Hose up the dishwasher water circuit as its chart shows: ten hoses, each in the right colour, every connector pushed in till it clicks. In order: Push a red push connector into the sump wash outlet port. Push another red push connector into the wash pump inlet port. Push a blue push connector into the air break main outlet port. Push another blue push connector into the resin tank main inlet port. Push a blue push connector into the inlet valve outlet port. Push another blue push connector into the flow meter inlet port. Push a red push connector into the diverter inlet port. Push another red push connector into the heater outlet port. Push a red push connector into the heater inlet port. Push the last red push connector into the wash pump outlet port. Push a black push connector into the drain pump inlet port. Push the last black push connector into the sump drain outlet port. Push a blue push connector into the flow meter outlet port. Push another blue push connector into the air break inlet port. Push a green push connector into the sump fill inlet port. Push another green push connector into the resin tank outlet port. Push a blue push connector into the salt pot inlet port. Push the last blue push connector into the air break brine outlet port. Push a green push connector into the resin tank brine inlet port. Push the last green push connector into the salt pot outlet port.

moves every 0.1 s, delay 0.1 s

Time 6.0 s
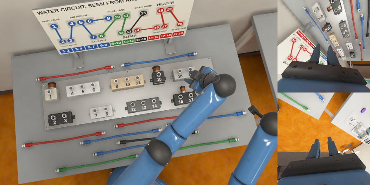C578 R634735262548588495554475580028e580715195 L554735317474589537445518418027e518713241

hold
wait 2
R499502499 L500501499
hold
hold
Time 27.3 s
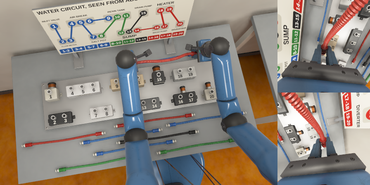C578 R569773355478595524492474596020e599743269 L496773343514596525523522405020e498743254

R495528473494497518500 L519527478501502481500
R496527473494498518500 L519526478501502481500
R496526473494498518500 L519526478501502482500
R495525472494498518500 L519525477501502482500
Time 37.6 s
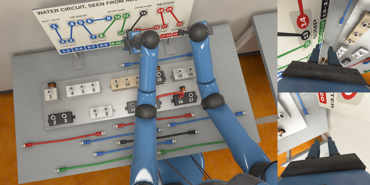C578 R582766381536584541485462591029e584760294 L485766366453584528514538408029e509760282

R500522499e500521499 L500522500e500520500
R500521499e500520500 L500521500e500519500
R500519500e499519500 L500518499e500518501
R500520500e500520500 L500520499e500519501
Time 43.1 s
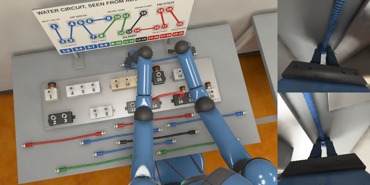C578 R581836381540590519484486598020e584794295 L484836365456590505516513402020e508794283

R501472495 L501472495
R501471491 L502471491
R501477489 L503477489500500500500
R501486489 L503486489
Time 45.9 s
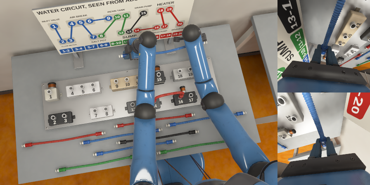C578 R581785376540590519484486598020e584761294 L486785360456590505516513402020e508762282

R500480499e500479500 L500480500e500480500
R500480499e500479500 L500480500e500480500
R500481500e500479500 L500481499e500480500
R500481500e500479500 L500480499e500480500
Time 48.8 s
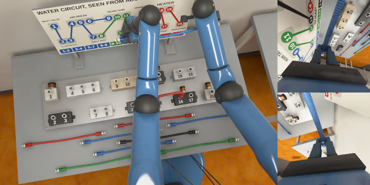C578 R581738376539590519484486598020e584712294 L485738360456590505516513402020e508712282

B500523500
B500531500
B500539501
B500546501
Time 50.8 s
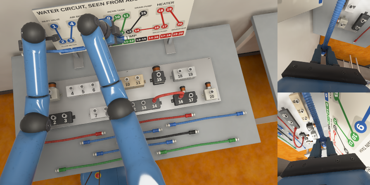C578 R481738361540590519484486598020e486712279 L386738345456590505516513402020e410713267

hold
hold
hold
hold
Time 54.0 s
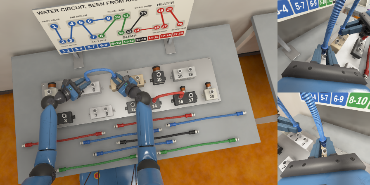C578 R470799336437546562569496573020e511757222 L437800331565546561567503426020e403753218

R500513497500503504500 L504513497500498496500
R500509498 L501509499
R500504499
hold
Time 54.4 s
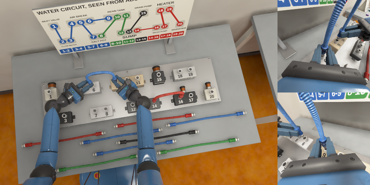C578 R470804335437542565572500570020e511758219 L438804330566542563569500428020e404754217

hold
hold
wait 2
R501501500
hold
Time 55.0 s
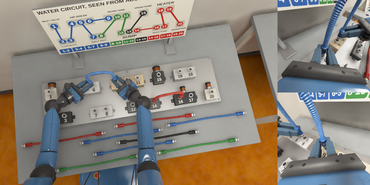C578 R470804334437543565571500570020e511758219 L438804330565542562569500428020e404754217

hold
hold
R501502500 L502502500
R501504501 L504505501
R501507501 L503507501
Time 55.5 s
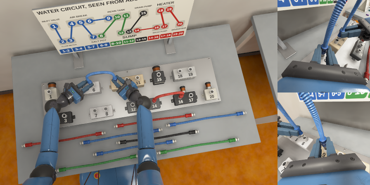C578 R470804334437543565571500570020e511758220 L438804330566542562569500428020e404754217

R501509500500501500500 L501509500
R500510500 L500511499
R500511500 L500510499
R500511500 L500512500
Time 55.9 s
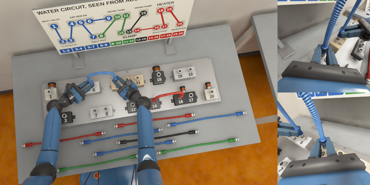C578 R470807335437543565572500569020e511757221 L439807330566542562569500428020e404753219

R501514500 L500514500
R500516501 L501515501
R499515501 L502515502
R499515502 L502515502
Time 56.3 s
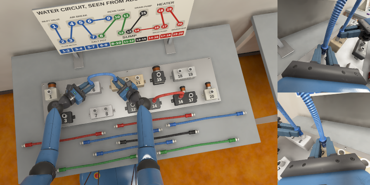C578 R470810335437541566572500569020e511757223 L439810330566541563569500428020e404752221

R499514502 L502513502
R499508501 L501508502
R500504501 L501505501
R500502500 L501502501
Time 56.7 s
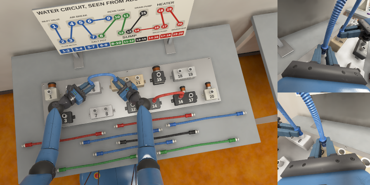C578 R470811335437541566572499569020e511757223 L439811330566541563569500428020e404752222

R501500500 L500500500
R501499500 L500499500
hold
hold
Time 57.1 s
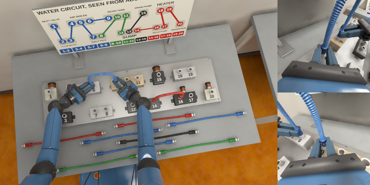C578 R470811335437543565572500570020e511757222 L439811330566542562569500428020e404753221

R501499500500500500510 L500499500500499500510
R501499500500500500509 L500499500500499500509
L500499500501500500500
hold
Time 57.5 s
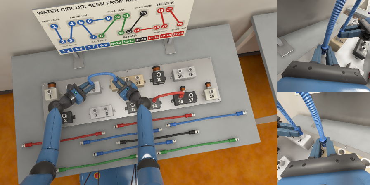C578 R470811335437543565572501570020e511757222 L439811330565543563570500428027e404753220

hold
hold
R504500495 L496500496
R510495489 L489495490
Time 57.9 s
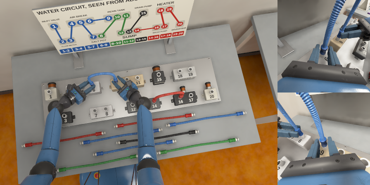C578 R471810335437543565572500570029e511757222 L439811330565542563569500428029e404752220

R515494481500498497500 L486494481499501502500
R517496475500495493500 L488497473498504506500
R517501473500493489500 L492502471496506510500
R515505474499492486500 L496508473495507513500
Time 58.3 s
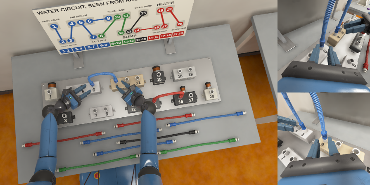C578 R477808326437547562568495573029e512758214 L433809321565548559566503425029e403756212

R513508476497492484500 L499512475494507514500
R513510477496492484500 L500513477493506514500
R514510478496491484500 L500513477492506514500
R515509477496492484500 L500512476492506514500
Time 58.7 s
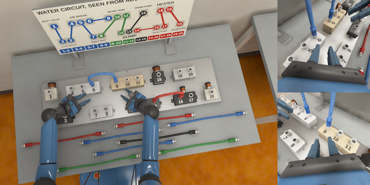C578 R483811315443564552556483581029e512759207 L433813310558566548558509419029e404757204

R516508477496493484500 L500511476492506515500
R516509477495493484500 L500510475492505515500
R516509478495493484500 L500509475492505514500
R517509478495493484500 L500510475492505514500
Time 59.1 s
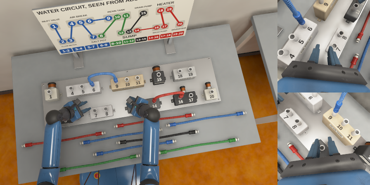C578 R490814305456580541541477588029e512759202 L432817299544583535549511413029e406758200

R517510478495493483504 L500510475492505515500
R517510478495493483500 L500509475492504515500
R518510478494494484500 L500508474492504515500
R519509479494494484500 L499508474492505514500
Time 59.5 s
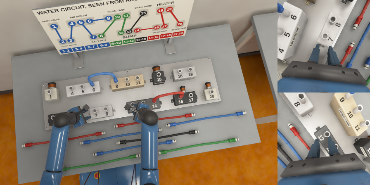C578 R498818295474591531526476593033e512759197 L432821288526594522540510409029e407758196

R519509479494494484500 L499507474493505514500
R520509480495494484500 L499507474493505515500
R521509480495493484500 L498507474493504515500
R520509480494493483500 L498506474493504514500
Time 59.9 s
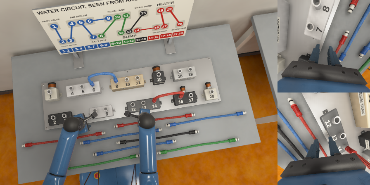C578 R507822286494597522511479597033e512758194 L432824276505599510531508405029e407759193

R520508480494494483500 L498505474493505514500
R521507480494494484500 L498505475493505515500
R521506480494494484500 L497505474493504515500
R521506480494493484500 L498504474494504515500
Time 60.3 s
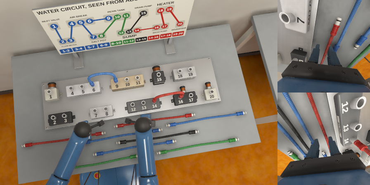C578 R516825277517598513497487599033e513758191 L431826265483599501523505403029e408759192

R519505482495494485500 L498503476494504514500
R517503484495495487500 L497502478495503512500
R514502487496496490500 L498501483496503510500
R510502491497497492500 L498501488497502507500
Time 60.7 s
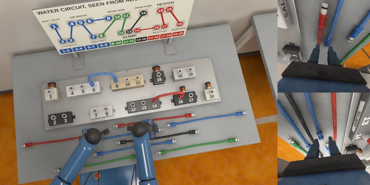C578 R524826269536593508487497599033e515757187 L429826255464593495518502402029e408759191

R506502494498498495500 L499501493498501504500
L500502496499501502500
hold
hold
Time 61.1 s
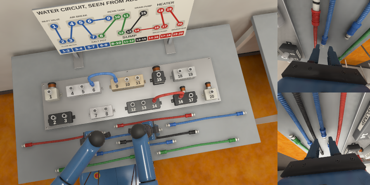C578 R526827267542591507484500599033e515757186 L429826252458591494515500401029e408759191

hold
R499509500 L500508501
R499516500 L500516501
R499520500 L500521501
R500520500 L501521500499500500500
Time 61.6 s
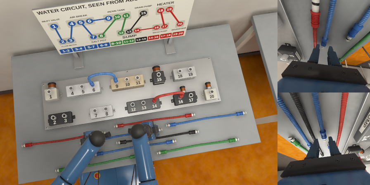C578 R526830267542591507484500599033e515757187 L429830252458591494515500401029e409759192

R500517500 L501517500
R500512500 L500512500
L500506500
R500502500
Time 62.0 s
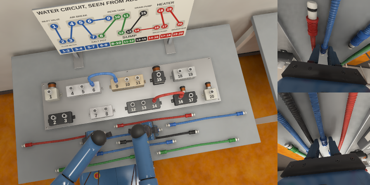C578 R526837267542591507484500599033e515758189 L429837252458590493515499401029e411758194

L500501500
R500501500499500500467 L500501500500500500471
hold
L500501500
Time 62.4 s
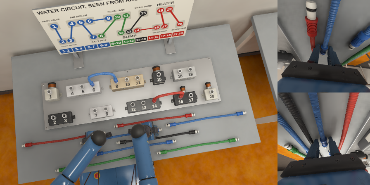C578 R526837267542591506484500599033e515758189 L429837252458590493515499401029e411758194

hold
hold
hold
hold
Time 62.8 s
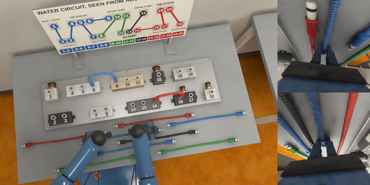C578 R526837267542591506484501599020e515758189 L429837252458590493515499401020e411758194

hold
hold
hold
R499490500501500500500 L499493501501500499500
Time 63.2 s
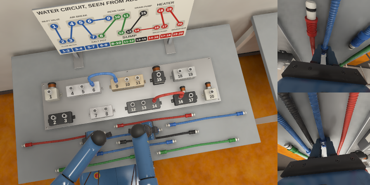C578 R526837267542591506484501599020e515758189 L429837252458590493515499401020e411758194

R496478500501500502500 L498484502501499498500
R486473502501501507500 L492480507502496495500
R476472504502503511500 L486480513503494492500
R467476507503503515500 L482482518505493489500
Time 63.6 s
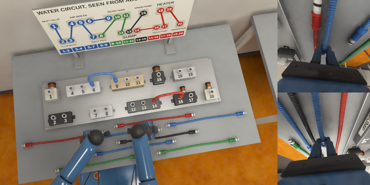C578 R523829268537593507485498599020e515757187 L428831254462592494518501402020e408759192

R461483509504503517500 L481484522506493488500
R457488511504502518500 L481485524507492487500
R455490512503501519500 L482486524508492486500
R453493512502501519500 L482486525508493486500
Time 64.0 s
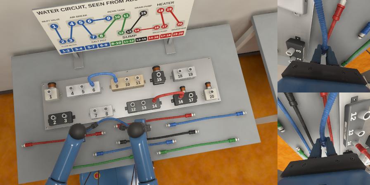C578 R507820272515598512490489599020e516757187 L420823263481598498530504405020e406759188

R451495511502502519500 L482486526509493486500
R448497511502501519500 L482486528509493486500
R446498511502501519500 L481487529509493486500
R445499509501501519500 L482487530510493487500
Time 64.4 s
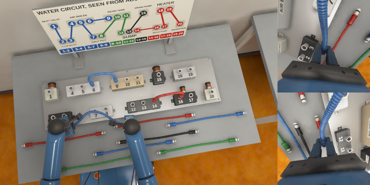C578 R485817277487598515496484599020e516758191 L412816274502599510541508409020e406759189

R443500509500501519500 L482488529510494487500
R443500507500501519500 L483490528510495487500
R442499506500501519500 L483491528510495487500
R443498505500501519500 L483492527510494487500
